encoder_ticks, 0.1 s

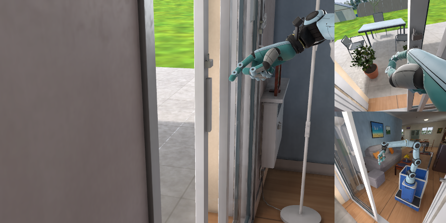R joints 55 -13 15 91 52 77 -28, 669 -238 1175, 21 63 -75, 94 -34 -2, 0, tips 39 93 113, 34 131 145, 6 48 76, -12 44 70, -26 45 65. Camera 505 997 1488, 33 -89 -31, -94 -34 -3
2669,1902,2221,3082,2641,2929,1734,0,39,93,113,34,131,145,6,48,76,-12,44,70,-26,45,65

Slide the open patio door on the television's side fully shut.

2716,1988,2241,3043,2706,2937,1736,0,39,92,113,34,131,144,6,48,76,-11,44,70,-26,45,65
